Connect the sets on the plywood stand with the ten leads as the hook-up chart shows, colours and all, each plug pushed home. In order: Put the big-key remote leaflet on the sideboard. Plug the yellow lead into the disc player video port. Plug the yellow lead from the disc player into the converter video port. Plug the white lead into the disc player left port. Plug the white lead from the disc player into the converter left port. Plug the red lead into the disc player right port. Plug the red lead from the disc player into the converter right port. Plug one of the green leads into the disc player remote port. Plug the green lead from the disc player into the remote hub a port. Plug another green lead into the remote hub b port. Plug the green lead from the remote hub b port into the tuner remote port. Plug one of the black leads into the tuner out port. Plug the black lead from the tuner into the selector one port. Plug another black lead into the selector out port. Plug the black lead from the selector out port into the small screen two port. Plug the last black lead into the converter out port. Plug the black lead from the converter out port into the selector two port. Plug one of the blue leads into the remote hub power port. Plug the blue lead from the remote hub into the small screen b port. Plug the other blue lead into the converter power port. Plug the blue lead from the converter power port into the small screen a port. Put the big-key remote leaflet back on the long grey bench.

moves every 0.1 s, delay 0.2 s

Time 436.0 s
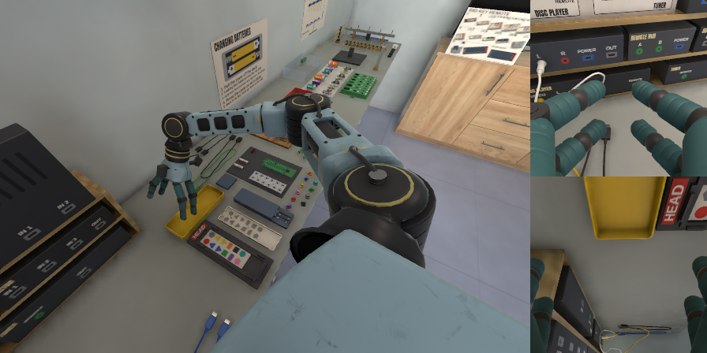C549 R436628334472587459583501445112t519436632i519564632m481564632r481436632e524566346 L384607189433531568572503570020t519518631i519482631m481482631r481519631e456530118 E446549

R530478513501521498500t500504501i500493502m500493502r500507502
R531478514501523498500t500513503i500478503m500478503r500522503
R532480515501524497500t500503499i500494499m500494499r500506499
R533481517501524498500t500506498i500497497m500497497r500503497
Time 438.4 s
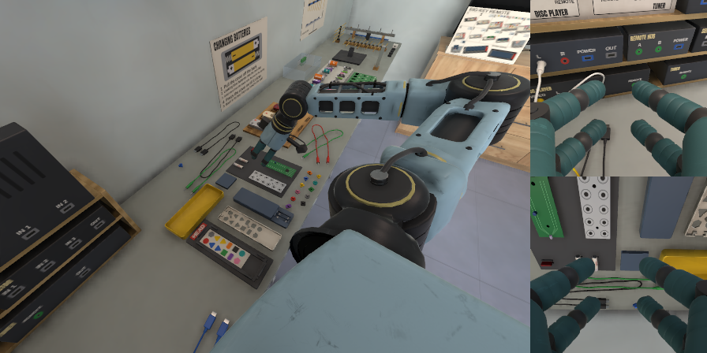C549 R500616371468592521446501416033t519475631i519523631m481523631r481477631e583546323 L384606189433531568572503570020t519518631i519482631m481482631r481519631e456529119 E446549

R536506520500524499500t500501500i500501500m500501500r500499500
R535507519500524499500t500502500i500495499m500495499r500505499
R536508519500524499500t500501501i500502501m500502501r500498501
R537511519500524499500t500501500i500497499m500496499r500504499
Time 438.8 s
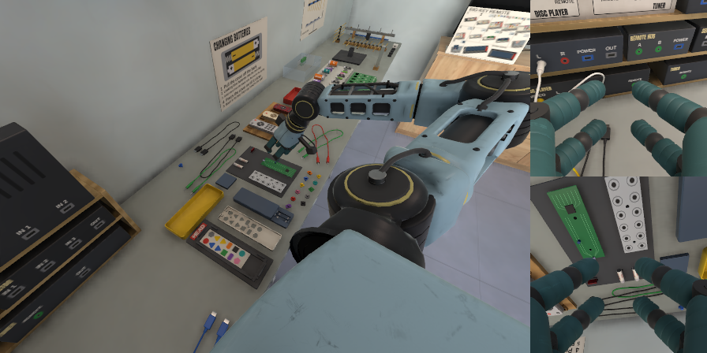C549 R510618377475593527428501430027t519477630i519521630m481520630r481479630e585545320 L384606189433531568572503570020t519518631i519482631m481482631r481519631e456529119 E446549

R538513520500524499500t500499501i500502501m500502501r500498501e504500495
R538515520500524500500t500500501i500501500m500501500r500499500
R538516520501524500500t500501501m500502501r500498501
R538517519501524500500t500501499i500500501m500499500r500500501
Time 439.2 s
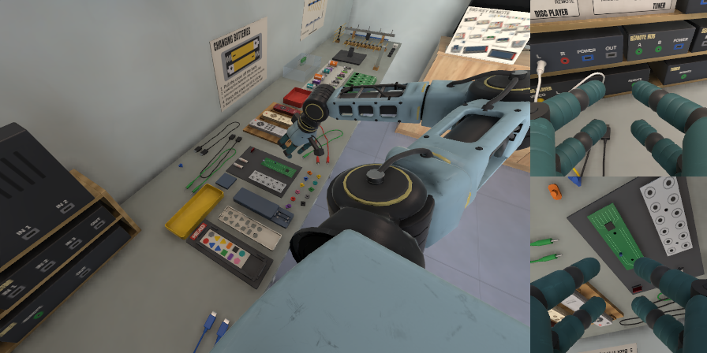C549 R521622384484593533412501452026t519478631i519520630m481519631r481480631e586544318 L384606189433531568572503570020t519518631i519482631m481482631r481519631e456530119 E446549

R537519518500524499500t500502499m500500501
R536521518500524499500i500500501m500499500r500501500
R535522518500524499500i500499500
R535523518501524499500t500499500i500498499m500499499r500502499
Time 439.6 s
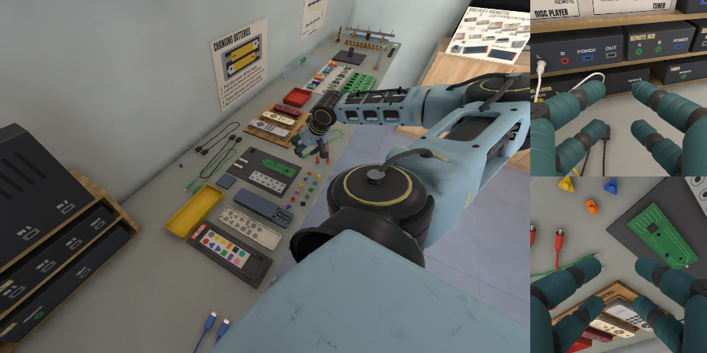C549 R533628391493593536403501477025t519479631i519521631m481520631r481480631e586544318 L384606189433531568572503570020t519518631i519482631m481482631r481519631e455530119 E446549

R536523518501524500500t500503499i500493498m500493498r500507498
R535522518501524500500t500499501i500499500m500499500r500501500
R531520516500521500500t500502500i500495499m500496499r500504499e493509510
R524516514500516499500t500500501i500503501m500503501r500497501
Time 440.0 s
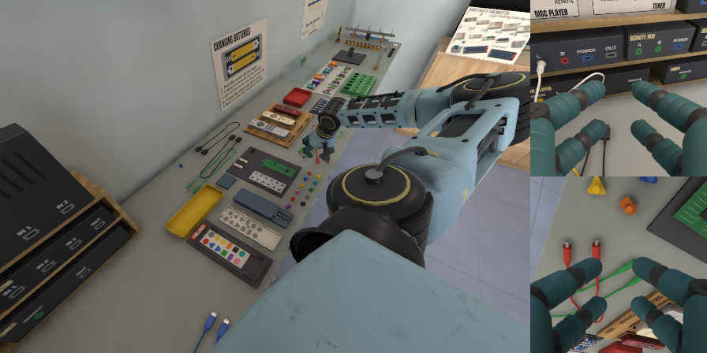C549 R545635397503593537400501503021t519481630i519517630m481517630r481483630e584545321 L384606189433531568572503570020t519518631i519482631m481482631r481519631e455530118 E446549

R515510509500510499500
hold
hold
hold
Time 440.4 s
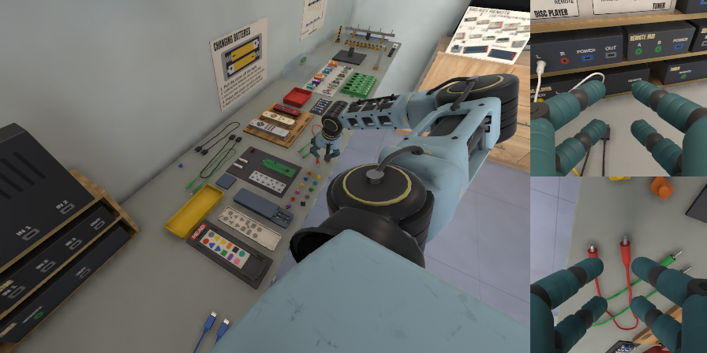C549 R553640402509593535402502521022t519481631i519519631m481518631r481482631e582548324 L384606189433531568572503570020t519518631i519482631m481482631r481519631e455530118 E446549

hold
R500502503i500499500
R499506506501498500500
R498511510501497500500
R497514512500495500500t500501500
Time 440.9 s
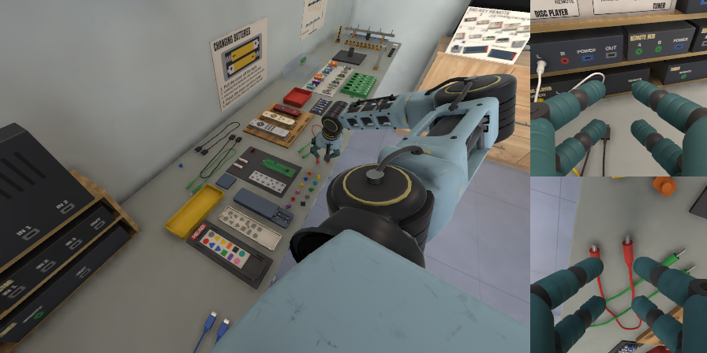C549 R553641403510593536402502521022t519481631i519519631m481519631r481481631e581548325 L384606189433531568572503570020t519518631i519482631m481482631r481519631e455530118 E446549

R496516514500495500500
R497517515500494500500
R497515513501495500500
R498512511501496500500
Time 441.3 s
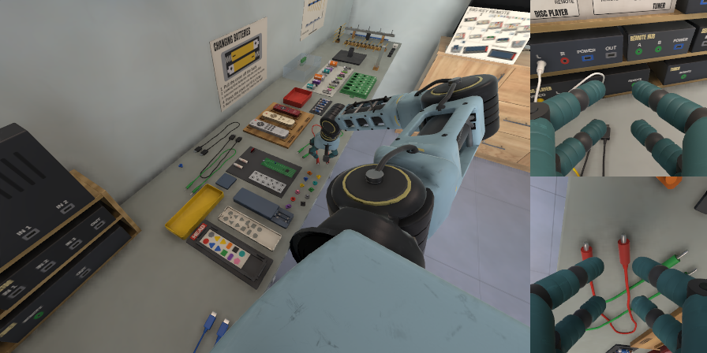C549 R552645406508593536401502517021t519481631i519518631m481519631r481481631e579550328 L384606189433531568572503570020t519518631i519482631m481482631r481519631e455530118 E446549

hold
R500503503
hold
hold
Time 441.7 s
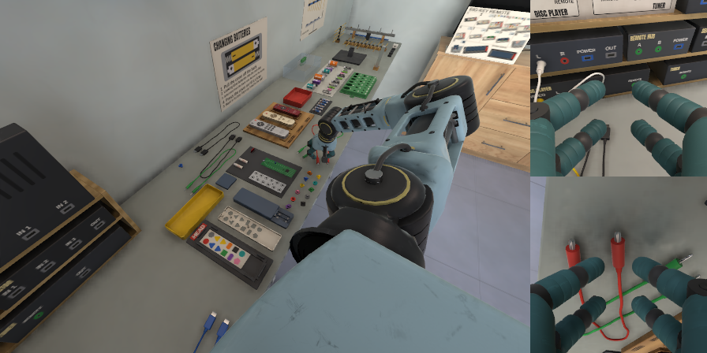C549 R551649410506593537401502512021t519482631i519518631m481519631r481481631e575552331 L384606189433531568572503570020t519518631i519482631m481482631r481519631e456530118 E446549

hold
Rm500499500r500501500
R500500500
R500502501t500501500i500499500
R500504502500499501500
R500505502
R501506502
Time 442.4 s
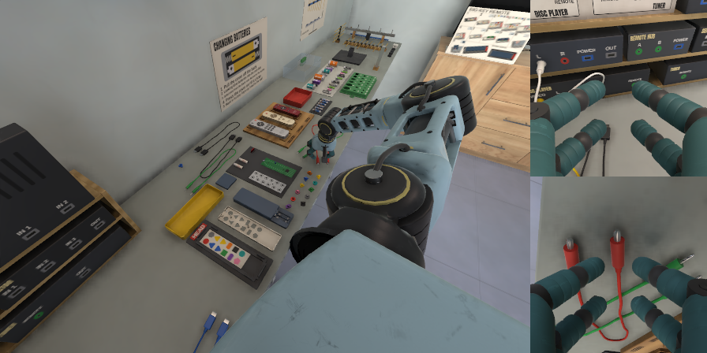C549 R551650410506593537401502512020t519482631i519518631m481518631r481482631e574553332 L384606189433531568572503570020t519518631i519482631m481482631r481519631e456530118 E446549

R501507501
R500507500
R500506499
R500504499
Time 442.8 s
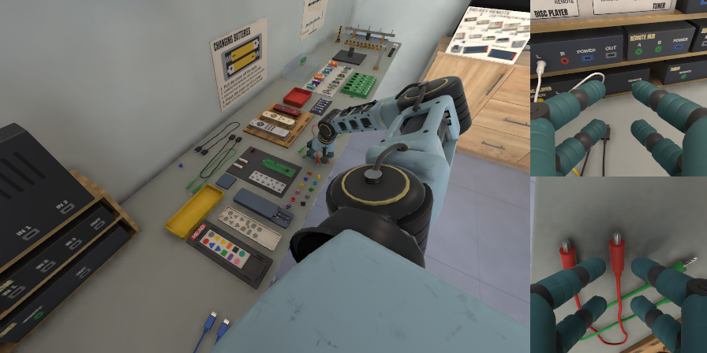C549 R551652411505593537401501511019t519483631i519518631m481518631r481482631e573553333 L384606189433531568572503570020t519518631i519482631m481482631r481519631e456530118 E446549

hold
hold
hold
Rt500499500
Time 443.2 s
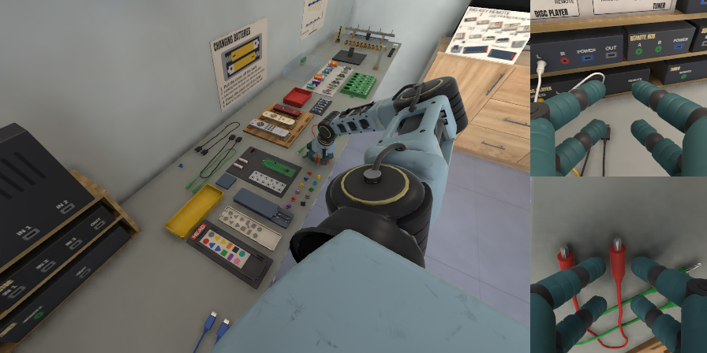C549 R551653411505593537401501511019t518483631i519518631m481518631r481482631e572554334 L384606189433531568572503570020t519518631i519482631m481482631r481519631e456530119 E446549

R499501499
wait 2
Rt500505500i500495500m500495500r500505500
hold
Ri500495500r500505500
Rt500505500i500495500m500495500r500505500
R500500500t500505500i500495500m500495500r500505500
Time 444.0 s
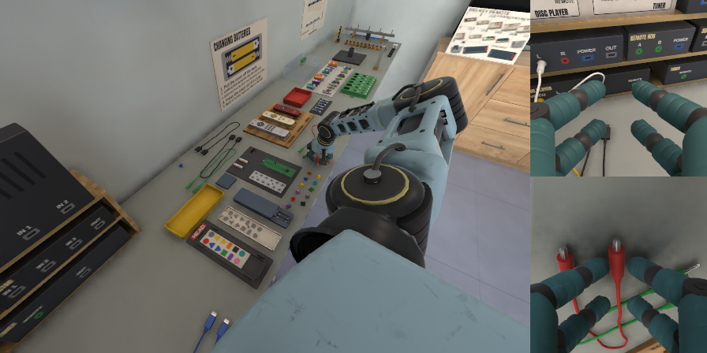C549 R551653411505593537401501511011t518486631i519514631m481514631r481486631e572554334 L384606189433531568572503570020t519518631i519482631m481482631r481519631e456530119 E446549

Rt500505500i500494500m500495500r500505500
Rt500499500i500499500m500495500r500505500
Ri500499499m500495500r500505500
Rt500503499i500496499m500499500r500501500
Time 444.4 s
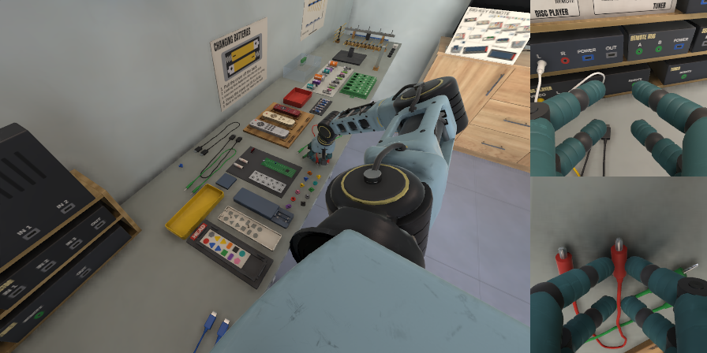C549 R551653411505593537401501511007t518489632i519513632m481509631r481491631e572554334 L384606189433531568572503570020t519518631i519482631m481482631r481519631e456530119 E446549

R500501500t500507498i500491497m500496498r500505498
Rt500510497i500486495m500491495r500509495
Rt500510496i500483493m500488494r500512494
R500499500r500511494
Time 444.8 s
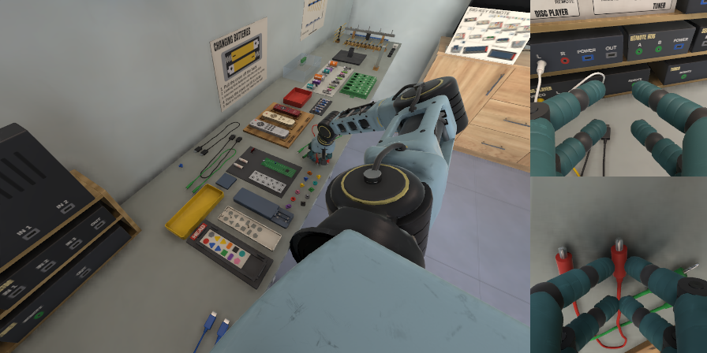C549 R551653411505593537401501511006t518490631i519512632m481506631r481494631e572554334 L384606189433531568572503570020t519518631i519482631m481482631r481519631e456530119 E446549

R500497499i500484493m500490495
R501494499
R500488500500500499500
R501485500t501504499i500494498m500494497r500506497
R500483501501500499500
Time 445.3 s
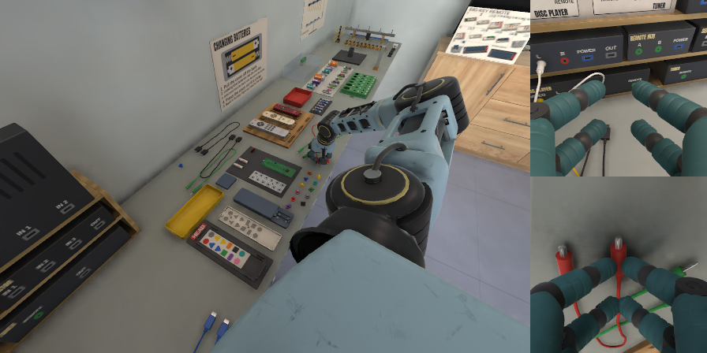C549 R551652411505593537401501511000t518494630i519505629m481506630r481494630e573553333 L384606189433531568572503570020t519518631i519482631m481482631r481519631e456530118 E446549

R500482501t500503499i500495498m500492497r500508497
R500480501502500500500t500504498i500493497m500491496r500510496
R499504499500500500500t500505497i500492496m500489495r500511495
Rt500506497i500491495r500512494
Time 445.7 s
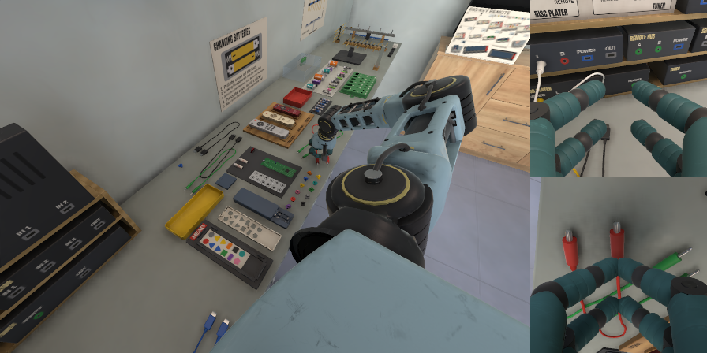C549 R551648411506593537401502511000t519495630i519505629m481506630r481494630e575552332 L384606189433531568572503570020t519518631i519482631m481482631r481519631e456530118 E446549

Ri500491496m500488495
R500504499
hold
R501499499499500500500t500505498i500492496m500490495r500511495
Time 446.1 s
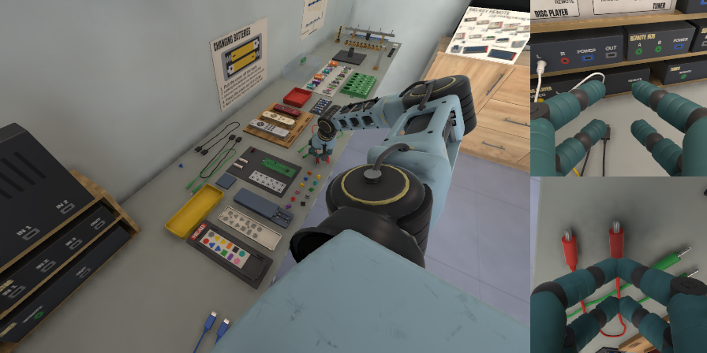C549 R551649411506593537401502511000t519495629i519504629m481506630r481494630e574552332 L384606189433531568572503570020t519518631i519482631m481482631r481519631e456530118 E446549

R500498498496500500500t500501499i500497498m500495497r500505497
R500498498492500501500t500494501i500506501m500504500r500495500
R500498498488500501500t500491502i500509502m500508501r500492501
R499498497485500502500t500489502i500512502m500511501r500489501
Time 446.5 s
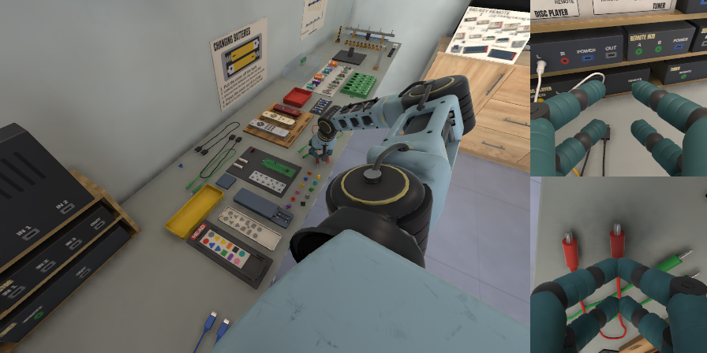C549 R551649411506593535401502511000t518494629i519504629m481506630r481494630e574552333 L384606189433531568572503570020t519518631i519482631m481482631r481519631e455530118 E446549

R499498496484500502500t500492501
R499498496483500502500t500492500i500510500m500509500r500491500
R499498496483499502500
R498498496484499502500t500495500i500506500m500506500r500494500
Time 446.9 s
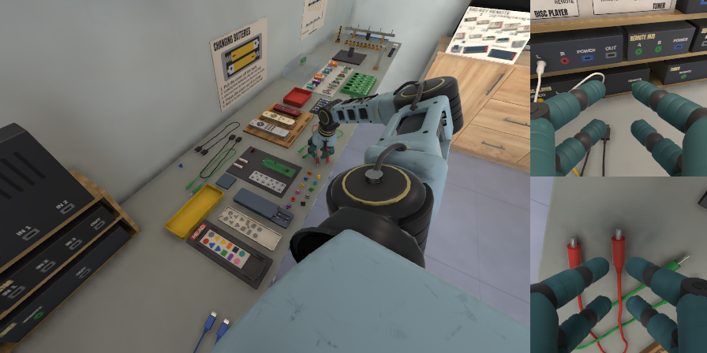C549 R551648410505597522401502511015t518484631i519515631m481515631r481485631e571554335 L384606189433531568572503570020t519518631i519482631m481482631r481519631e456530118 E446549

R498498496486499502500
R498498497490500501500r500498500
hold
R499499499
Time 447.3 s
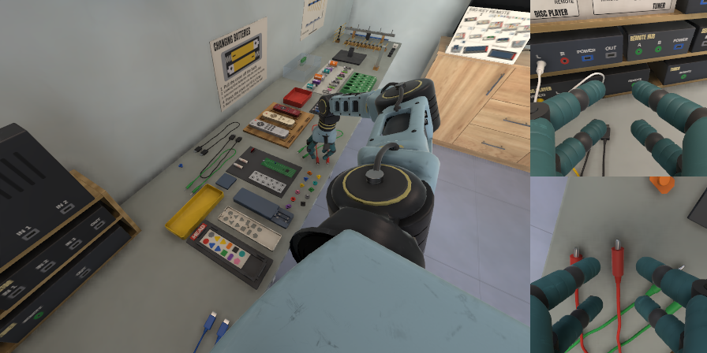C549 R551648408502600503400502510028t518478631i519522631m481523631r481477631e564557339 L384606189433531568572503570020t519518631i519482631m481482631r481519631e456530118 E446549

hold
R500499499500500500500
hold
hold
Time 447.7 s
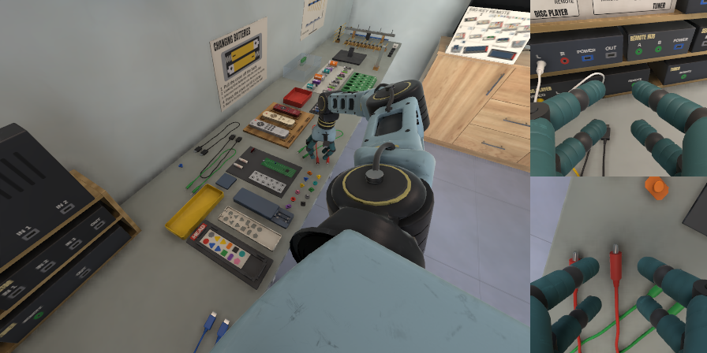C549 R550648407502600499401502510029t518477631i519522631m481523631r481477631e562558340 L384606189433531568572503570020t519518631i519482631m481482631r481519631e456530118 E446549

Rt500498500i500502500m500502500r500498500
Rt500488503i500512503m500511503r500489503
Rt500474503i500527503m500526503r500474503
Rt500468501i500535501m500535501r500464501
Rt500471497i500533497m500533497r500467497
Rt500480496
hold
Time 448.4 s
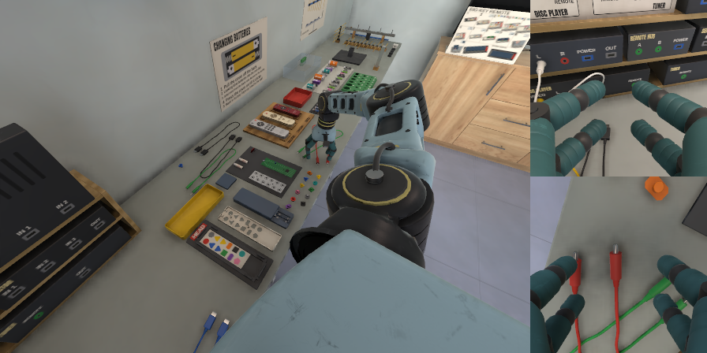C549 R550648407502600499401502510075t518454635i519545635m481545635r481456635e563558340 L384606189433531568572503570020t519518631i519482631m481482631r481519631e456530118 E446549

Rt500496499
hold
Rt500511500i500489500m500490500r500510500
Rt500513500i500488500m500488500r500512500
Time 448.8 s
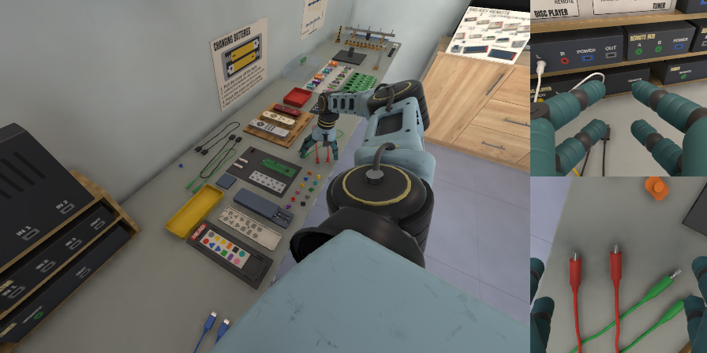C549 R550648407502600499401502510112t518434631i519565631m481565631r481435631e563558340 L384606189433531568572503570020t519518631i519482631m481482631r481519631e456530118 E446549

Rt500511500i500488500m500489500r500511500
Rt500511500i500489500m500490500r500511500
Rt500512496i500489498m500490499r500511499
Rt500511493i500489494m500490497r500511495
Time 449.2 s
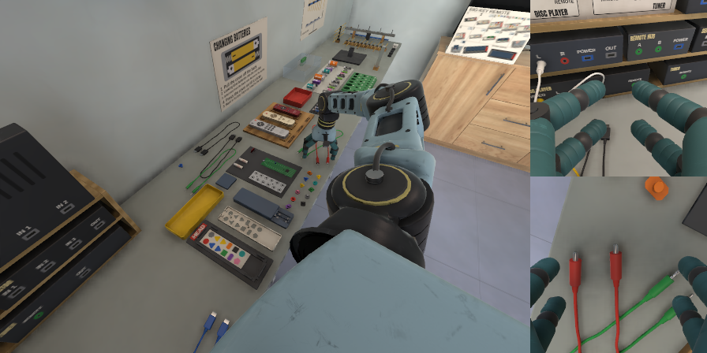C549 R550648407502600499401502510090t518447631i519553631m481554632r481446631e563558340 L384606189433531568572503570020t519518631i519482631m481482631r481519631e456530118 E446549

Rt500516484i500488487m500489490r500511488
Rt500515484i500484483m500485484r500517482
Rt500512487i500486485m500485483
Rt500508492i500490489m500488487r500511488
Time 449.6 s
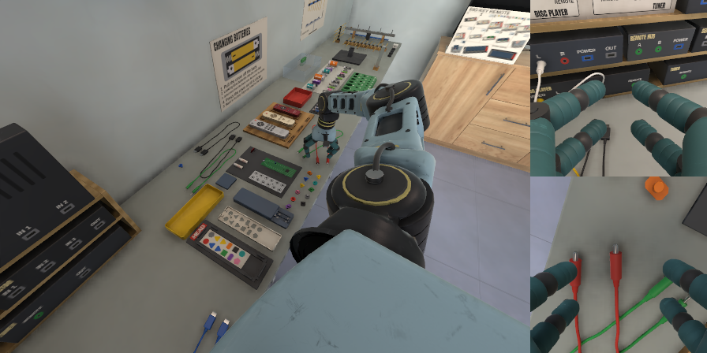C549 R550648407502600499401502510057t518465620i519539624m481541626r481460625e563558340 L384606189433531568572503570020t519518631i519482631m481482631r481519631e456530118 E446549

Rt500508496i500491493m500491491r500508493
Rt500503498i500492496m500491495r500508496
Rt500505499i500497498m500492497r500503498
Rt500503500i500496500m500497499r500503499
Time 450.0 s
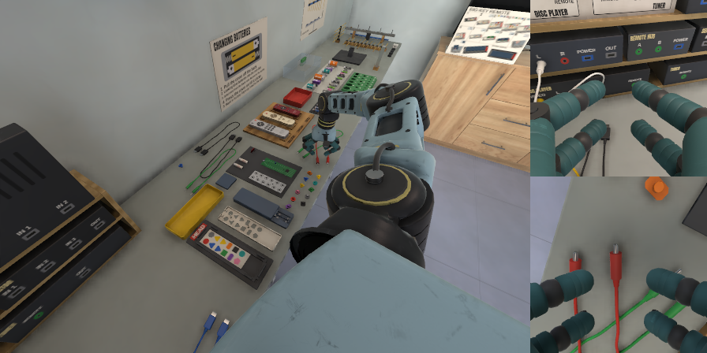C549 R550648407502600499401502510030t518478609i519523610m481525610r481476610e563558340 L384606189433531568572503570020t519518631i519482631m481482631r481519631e456530118 E446549

Rt500501500i500498499m500499499r500502499
Rt500502499i500495498m500496498r500506498
Rt500501500i500499500m500499500r500501500
Rt500503499i500497499m500497499r500503499
Rt500500501i500500501m500500501r500500501
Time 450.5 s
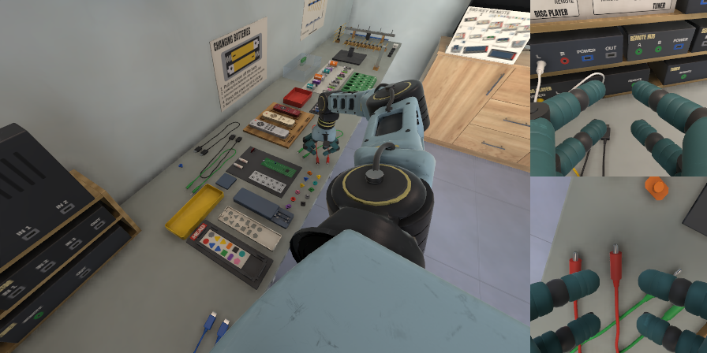C549 R550648407502600499401502510024t518480609i519520608m481520608r481479609e563558340 L384606189433531568572503570020t519518631i519482631m481482631r481519631e456530118 E446549

hold
Ri500501501
Rt500499500
hold
R500501500
R501503501
R501506503
R502509505
